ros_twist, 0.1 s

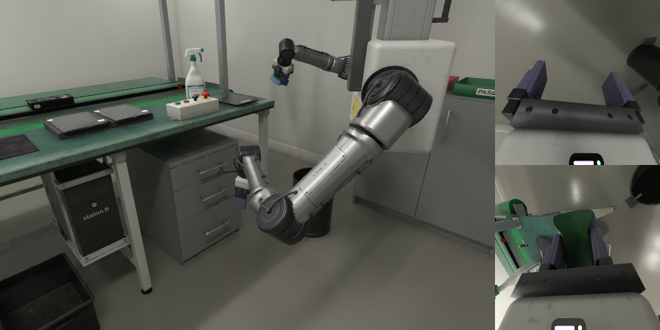R 377 -623 906, 19 -55 -82, -78 42 -46, 41. L 434 18 586, 9 -13 -99, -18 -98 11, 94. Base. Camera 234 955 1156, 18 -89 -42, -98 -19 -2

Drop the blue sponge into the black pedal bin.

right_twist: {linear: {x: 0.000, y: 0.000, z: 0.000}, angular: {x: 0.00, y: 0.00, z: 0.00}}
right_gripper: {position: 0.038}
left_twist: {linear: {x: 0.000, y: 0.000, z: 0.000}, angular: {x: 0.00, y: 0.00, z: 0.00}}
left_gripper: {position: 0.094}
cmd_vel: {linear: {x: 0.006, y: 0.008}, angular: {z: 0.01}}
